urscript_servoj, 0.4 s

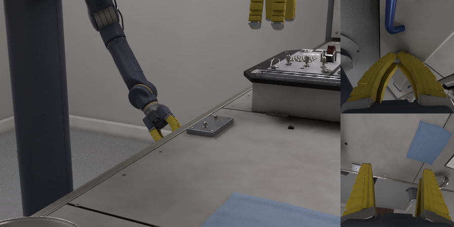R joints 80 64 -76 86 124 -117 72, 591 -529 1030, 0 -1 -100, -20 -98 1, 110. L joints -3 47 -57 84 -138 -9 118, 350 281 541, 58 -53 -62, 75 6 66, 0. Camera 540 -1278 1103, -13 95 -27, 99 13 0
servoj([1.3909, 1.1189, -1.3198, 1.5053, 2.1621, -2.0341, 1.2534]) # right
rq_move(0) # right
servoj([-0.0546, 0.8264, -0.9904, 1.4592, -2.4131, -0.1542, 2.0517]) # left
rq_move(255) # left

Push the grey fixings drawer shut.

servoj([0.0142, 0.8086, -1.0305, 1.4345, -2.3985, -0.1312, 2.0545]) # left
